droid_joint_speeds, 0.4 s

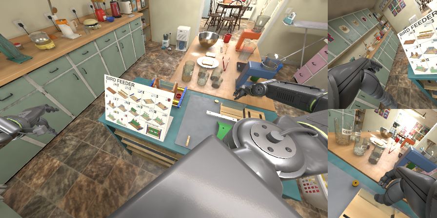R joints 86 118 -114 88 80 -25 39, 255 -709 126, 17 12 -98, 56 -83 0, 22, tips 13 22 105, 20 56 105, 6 57 105, -8 34 56, -18 33 50. L joints 92 62 -94 124 45 -56 63, 533 171 276, 25 -7 -97, -93 25 -26, 81, tips 13 10 103, 18 -89 104, 3 -90 105, -11 -90 102, -24 -88 86. Torso joints 830. Base. Head -35 52. Camera 114 -45 634, 50 -35 -79, -57 -82 0

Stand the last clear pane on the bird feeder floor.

[0.04, -0.03, -0.14, -0.13, 0.20, 0.12, -0.22, 0.73, 0.000, 0.000, 0.000, 0.000, 0.000, 0.000, 0.000, 0.000, 0.000, 0.000, 0.000, 0.000, 0.000, 0.000, 0.000, 0.00, 0.00, 0.00, 0.00, 0.00, 0.00, 0.00, 0.00, 0.000, 0.000, 0.000, 0.000, 0.000, 0.000, 0.000, 0.000, 0.000, 0.000, 0.000, 0.000, 0.000, 0.000, 0.000, 0.001, 0.000, 0.000, 0.000, 0.00, 0.00]
